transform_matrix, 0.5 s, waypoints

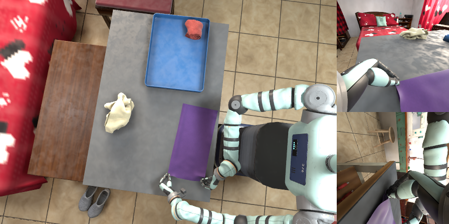R 400 186 814, 61 5 -79, -3 100 3, 0, tips 12 36 105, 17 41 105, 3 39 105. L 588 182 821, -10 -67 -73, -99 0 14, 0, tips 13 -36 105, 17 -43 106, 3 -41 107. Base. Camera 607 -7 2034, 2 -12 -99, -99 -13 0
right matrix: -0.792 -0.032 0.610 0.400 -0.005 0.999 0.047 0.186 -0.610 0.034 -0.791 0.814; gripper: 0.000; thumb: 0.012 0.036 0.105; index: 0.017 0.041 0.105; middle: 0.003 0.039 0.105
left matrix: 0.088 -0.991 -0.103 0.588 -0.739 0.005 -0.673 0.182 0.667 0.135 -0.732 0.821; gripper: 0.000; thumb: 0.013 -0.036 0.105; index: 0.017 -0.043 0.106; middle: 0.003 -0.041 0.107
base: 0.000 0.000 0.000

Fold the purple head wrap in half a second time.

right matrix: -0.789 -0.033 0.613 0.401 0.005 0.998 0.059 0.185 -0.614 0.050 -0.788 0.818; thumb: 0.014 0.051 0.101; index: 0.016 0.033 0.102; middle: 0.004 0.034 0.103
left matrix: 0.091 -0.990 -0.106 0.588 -0.756 0.001 -0.655 0.180 0.648 0.140 -0.748 0.824; thumb: 0.014 -0.050 0.101; index: 0.016 -0.033 0.101; middle: 0.003 -0.035 0.103
